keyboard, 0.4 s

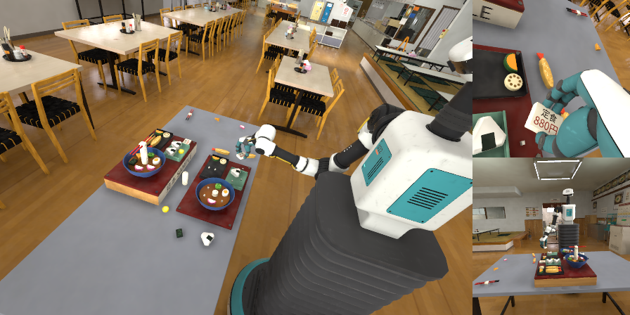R 159 723 896, 0 100 0, -59 0 81, 31, tips 15 23 124, 24 69 126, 6 70 125, -10 43 56, -22 42 51. Base. Camera 1602, 11 64 76, 99 -17 0

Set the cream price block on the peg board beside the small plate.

> d13 f25 s4 q22 x14
